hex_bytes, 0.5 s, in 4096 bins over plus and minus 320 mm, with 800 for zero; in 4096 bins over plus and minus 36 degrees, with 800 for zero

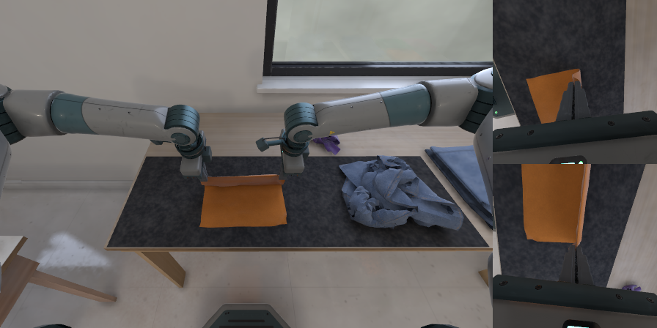R 121 538 418, 0 98 19, -1 -19 98, 2. L -141 538 411, 0 98 19, 0 -19 98, 2. Base. Head 0 49. Camera 656, 0 75 66, 100 0 0

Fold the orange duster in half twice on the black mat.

7FE6858CD7367FB7FCFFF7F467C8BE72C7EA7FCFFF800800800800800
